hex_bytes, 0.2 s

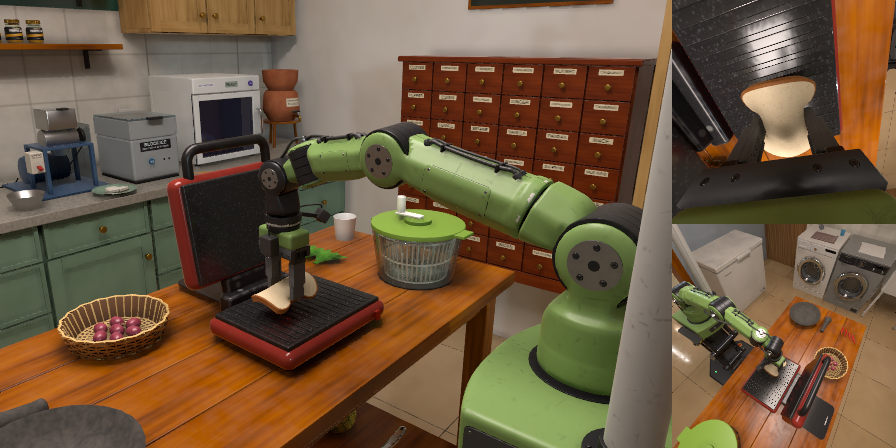R -97 446 989, 1 100 0, 71 -1 -70, 55. Camera 559, 0 30 95, 100 0 0

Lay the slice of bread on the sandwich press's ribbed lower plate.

9977A788480E7ED73D69D
